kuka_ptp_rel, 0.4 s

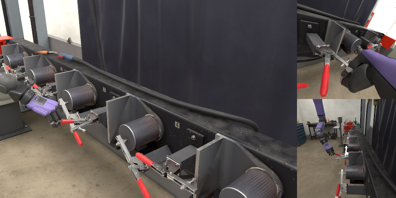R joints 0 -22 93 -42 -28 7, 252 195 912, -4 35 -94, 83 53 16, 0, tips 15 41 122, 21 54 121, 4 53 123, -13 52 120, -28 54 107. Torso joints 534. Base. Camera 1281 -209 1436, -70 60 -38, 65 76 0

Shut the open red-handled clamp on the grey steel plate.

PTP_REL {A1 12.24, A2 4.16, A3 -16.53, A4 -12.93, A5 8.00, A6 -20.52}
SET_thumb({thumb_x 5.0, thumb_y 30.8, thumb_z -20.1})
SET_index({index_x -1.6, index_y -18.7, index_z -9.6})
SET_middle({middle_x 0.9, middle_y -11.3, middle_z -6.4})
